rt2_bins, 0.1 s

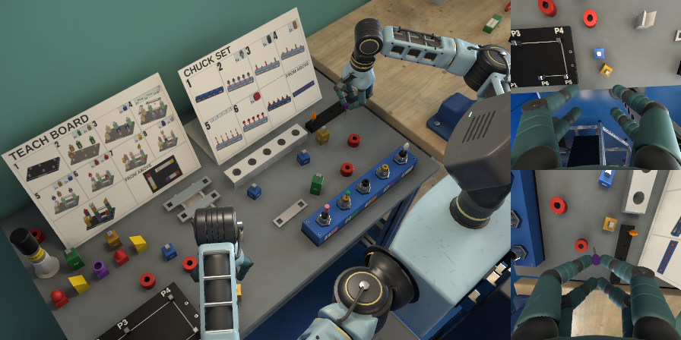R 503 -236 159, 2 0 -100, 99 13 2, 7, tips 18 -11 130, 19 12 130, -19 7 130, -19 -4 130. L 307 361 190, -1 0 -100, -6 -100 0, 44, tips 19 30 131, 19 -30 131, -19 -29 131, -19 30 131. Base. Camera -25 554 1119, 44 -37 -82, -64 -77 0

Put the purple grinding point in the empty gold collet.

0 110 131 129 128 128 128 255 128 128 128 128 128 128 128 128 128 128 128 128 128 128 128 128 128 128 154 128 128 128 128 128 128 128 128 128 128 128 128 128 128 128
